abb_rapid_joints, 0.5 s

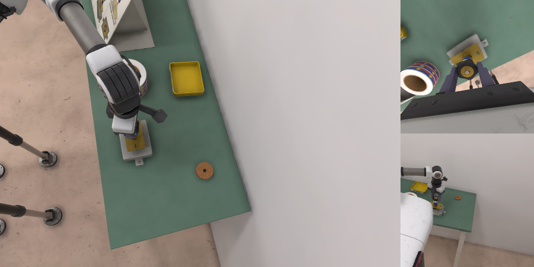R joints -46 108 83 114 71 89 -51, 662 -106 132, 0 0 -100, -31 -95 0, 45. Torso joints 555. Camera 683 -390 805, 22 31 -92, 96 -25 15
MoveAbsJ [-45.5,108.5,83.1,114.1,70.7,88.6,-51.3], vmax, fine, tool0;
g_MoveTo 44.6;
Set_torso [554.8];

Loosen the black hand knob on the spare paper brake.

MoveAbsJ [-45.6,109.0,83.2,113.8,69.7,88.2,-115.6], vmax, fine, tool0;
g_MoveTo 31.5;
